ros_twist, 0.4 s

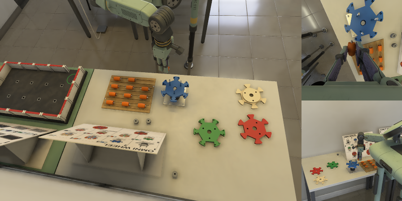R 625 30 166, 0 0 -100, 95 -30 0, 22. Base. Camera 1153 135 838, -45 -18 -88, -17 98 -12

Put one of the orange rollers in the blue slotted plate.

twist: {linear: {x: 0.012, y: 0.167, z: -0.074}, angular: {x: -0.01, y: -0.01, z: -0.43}}
gripper: {position: 0.000}
cmd_vel: {linear: {x: 0.000, y: 0.000}, angular: {z: 0.000}}
